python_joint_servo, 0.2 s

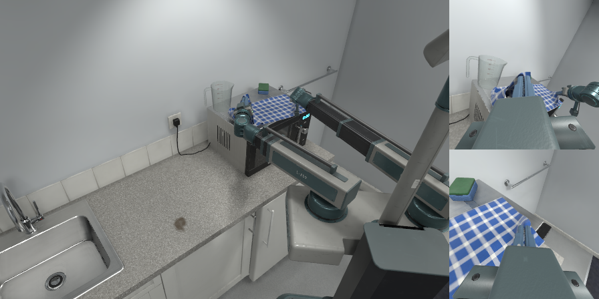R joints -34 146 184 -44 -54 58, 848 209 1254, 81 -14 -58, -16 -99 1, 2. L joints 48 18 22 90 -48 -65, 586 496 1391, 100 -1 0, -1 -91 42, 2. Torso joints 902. Camera -704 448 2107, 78 9 -62, 12 -99 0
right.servo_j([-0.596, 0.146, 0.184, -0.776, -0.937, 1.020])
right.gripper.move(0.002)
left.servo_j([0.833, 0.018, 0.022, 1.573, -0.839, -1.141])
left.gripper.move(0.002)
torso.move(0.902)

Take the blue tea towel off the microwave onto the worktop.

right.servo_j([-0.629, 0.146, 0.183, -0.929, -0.900, 1.134])
right.gripper.move(0.004)
left.gripper.move(0.005)
